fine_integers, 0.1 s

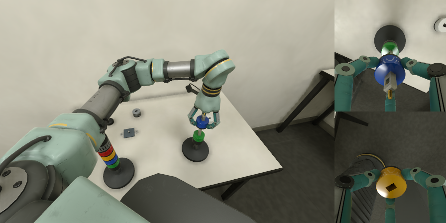R 314 -488 1093, 0 1 -100, -76 -64 -1, 43, tips 0 -28 146, 26 15 146, -27 16 146. L 493 88 961, 1 0 -100, 98 17 1, 43, tips 0 29 146, 26 -15 146, -26 -15 146. Base. Head 28 45. Camera 97 36 1395, 62 33 -71, 47 -88 0
31447,-48798,109340,-28428,13220,-28,4308,0,-2771,14614,2571,1501,14608,-2701,1550,14630,49268,8756,96127,20166,24048,80,4324,0,2901,14614,2635,-1490,14627,-2576,-1453,14624,0,0,0,4893,7868

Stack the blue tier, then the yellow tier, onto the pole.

31449,-48822,109339,-28436,13225,-31,2808,-100,-980,13912,717,443,13810,-516,84,13576,49299,8832,94273,20165,24031,84,2838,0,1194,13963,358,-285,13547,-314,-237,13616,0,1,-2,4884,7868
